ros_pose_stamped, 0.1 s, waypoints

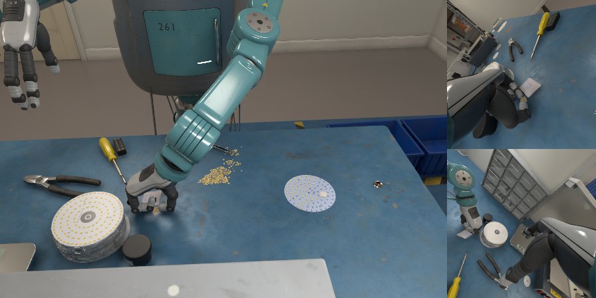R 523 -220 251, 0 0 -100, 100 0 0, 96, tips 15 -12 123, 21 106 124, 4 106 125. L 610 -51 -3, 4 5 -100, 7 100 6, 2, tips 17 -34 107, 18 -58 108, 6 -44 74. Camera 1072 87 540, -77 1 -64, 3 100 -3
right_pose: {position: {x: 0.5230, y: -0.2197, z: 0.2510}, orientation: {x: 0.707, y: 0.707, z: 0.000, w: 0.000}}
right_gripper: {position: 0.0960}
right_thumb: {thumb_x: 0.0150, thumb_y: -0.0119, thumb_z: 0.1231}
right_index: {index_x: 0.0212, index_y: 0.1056, index_z: 0.1243}
right_middle: {middle_x: 0.0040, middle_y: 0.1061, middle_z: 0.1253}
left_pose: {position: {x: 0.6101, y: -0.0507, z: -0.0026}, orientation: {x: 0.035, y: 0.999, z: 0.027, w: 0.017}}
left_gripper: {position: 0.0022}
left_thumb: {thumb_x: 0.0171, thumb_y: -0.0337, thumb_z: 0.1069}
left_index: {index_x: 0.0182, index_y: -0.0582, index_z: 0.1082}
left_middle: {middle_x: 0.0065, middle_y: -0.0437, middle_z: 0.0741}

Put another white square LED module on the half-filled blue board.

right_pose: {position: {x: 0.5232, y: -0.2197, z: 0.2510}, orientation: {x: 0.708, y: 0.707, z: 0.000, w: 0.000}}
left_pose: {position: {x: 0.6097, y: -0.0509, z: -0.0028}, orientation: {x: 0.035, y: 0.999, z: 0.028, w: 0.017}}
left_gripper: {position: 0.0000}
left_thumb: {thumb_x: 0.0181, thumb_y: -0.0357, thumb_z: 0.1049}
left_index: {index_x: 0.0194, index_y: -0.0538, index_z: 0.1066}
left_middle: {middle_x: 0.0065, middle_y: -0.0437, middle_z: 0.0694}
